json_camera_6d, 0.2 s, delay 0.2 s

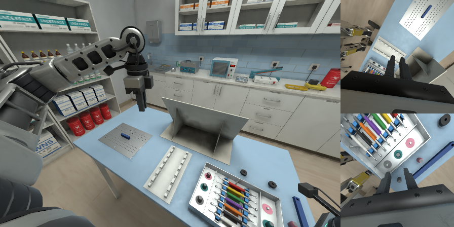R 343 338 301, -7 75 66, 89 -26 38, 36. L -103 -26 426, 0 84 55, 12 -54 83, 14. Base. Camera 534, 0 -83 -55
{"right": {"position": [0.343, 0.338, 0.301], "rotation": [-0.458, -0.609, 0.647, 0.886, -0.259, 0.384], "gripper": 0.036}, "left": {"position": [-0.103, -0.026, 0.426], "rotation": [-0.993, -0.067, 0.100, 0.121, -0.544, 0.830], "gripper": 0.014}, "base": [0.000, 0.000, 0.000]}

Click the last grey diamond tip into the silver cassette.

{"right": {"position": [0.362, 0.389, 0.277], "rotation": [-0.441, -0.500, 0.746, 0.898, -0.243, 0.368], "gripper": 0.036}, "left": {"position": [-0.103, -0.026, 0.426], "rotation": [-0.993, -0.067, 0.100, 0.121, -0.544, 0.830], "gripper": 0.014}, "base": [0.000, 0.000, 0.000]}
